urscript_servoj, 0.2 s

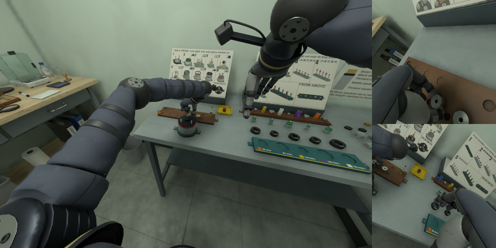R joints 119 18 -80 98 -97 96 -104, 495 7 270, 0 0 -100, 100 5 0, 96, tips 15 -12 123, 21 106 124, 4 106 125, -13 107 122, -28 104 102. L joints 103 20 -120 56 78 -83 103, 707 276 28, 0 0 -100, -40 -92 0, 10, tips 15 -29 124, 15 -64 125, 7 -44 72, -10 -40 64, -21 -39 57. Torso joints 607. Camera 129 36 450, 71 33 -62, 42 -91 0
servoj([2.0718, 0.3184, -1.4048, 1.7031, -1.6881, 1.6816, -1.8146]) # right
rq_move(0) # right
set_thumb([0.015, -0.012, 0.123]) # right
set_index([0.021, 0.106, 0.124]) # right
set_middle([0.004, 0.106, 0.125]) # right
set_ring([-0.013, 0.107, 0.122]) # right
set_little([-0.028, 0.104, 0.102]) # right
servoj([1.7938, 0.3526, -2.0893, 0.9851, 1.3535, -1.4552, 1.8012]) # left
rq_move(229) # left
set_thumb([0.015, -0.029, 0.124]) # left
set_index([0.015, -0.064, 0.125]) # left
set_middle([0.007, -0.044, 0.072]) # left
set_ring([-0.010, -0.040, 0.064]) # left
set_little([-0.021, -0.039, 0.057]) # left
set_torso([0.607])

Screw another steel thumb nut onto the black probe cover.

servoj([2.0734, 0.3189, -1.4036, 1.7037, -1.6868, 1.6829, -1.8144]) # right
servoj([1.8455, 0.3610, -2.1095, 1.0122, 1.3803, -1.4576, 1.7784]) # left
rq_move(255) # left
set_thumb([0.016, -0.040, 0.121]) # left
set_index([0.017, -0.055, 0.123]) # left
set_middle([0.007, -0.044, 0.069]) # left
set_ring([-0.010, -0.040, 0.062]) # left
set_little([-0.020, -0.039, 0.056]) # left
